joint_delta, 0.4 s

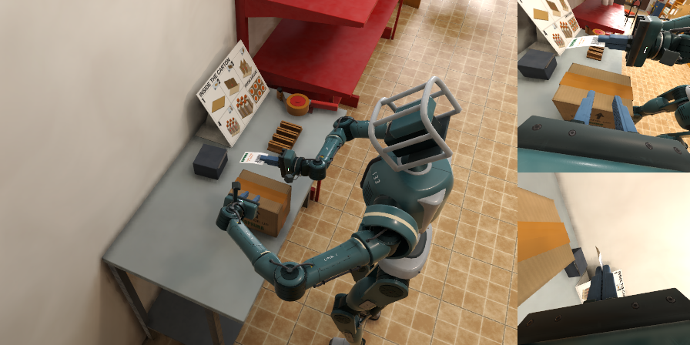R joints 55 20 -76 116 -21 -90 -14, 530 -25 1118, 99 0 -15, 15 0 99, 0. L joints 92 53 -101 86 -29 58 -80, 508 140 1104, -2 -85 -52, -100 2 0, 33. Torso joints 480. Base. Camera 102 1013 2432, 25 -58 -78, -92 -38 -1

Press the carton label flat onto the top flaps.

R488450485509480435487499 L594404437487385499647491 B500500500
